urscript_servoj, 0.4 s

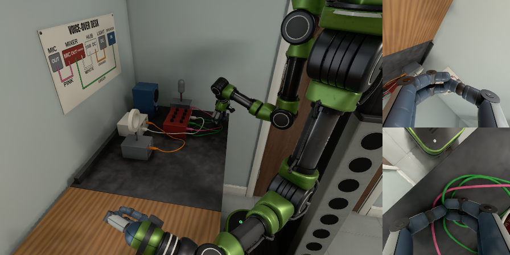R joints 25 -10 115 -26 -108 -88, 357 -362 4, 15 21 -97, 55 80 26, 0, tips 0 -8 130, 12 5 131, -12 5 131. L joints 52 2 100 105 -56 133, 541 449 226, 84 -51 -20, 46 46 75, 0, tips 0 4 129, 12 -2 130, -12 -3 130. Torso joints 598. Base. Camera 318 755 688, 14 -83 -54, -98 -18 2
servoj([0.4368, -0.1775, 2.0151, -0.4559, -1.8798, -1.5339]) # right
rq_move(255) # right
set_thumb([0.000, -0.008, 0.130]) # right
set_index([0.012, 0.005, 0.131]) # right
set_middle([-0.012, 0.005, 0.131]) # right
servoj([0.9102, 0.0266, 1.7497, 1.8405, -0.9754, 2.3164]) # left
rq_move(255) # left
set_thumb([0.000, 0.004, 0.129]) # left
set_index([0.012, -0.002, 0.130]) # left
set_middle([-0.012, -0.003, 0.130]) # left
set_torso([0.598])
set_base([0.000, 0.000, 0.0000])

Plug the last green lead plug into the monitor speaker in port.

servoj([0.4347, -0.1690, 2.0547, -0.4631, -1.9236, -1.5546]) # right
set_thumb([0.000, -0.001, 0.126]) # right
set_index([0.012, 0.001, 0.128]) # right
set_middle([-0.012, 0.000, 0.128]) # right
set_thumb([0.000, 0.003, 0.128]) # left
set_index([0.012, -0.003, 0.130]) # left
set_middle([-0.012, -0.002, 0.129]) # left
set_base([0.000, 0.000, 0.0003])
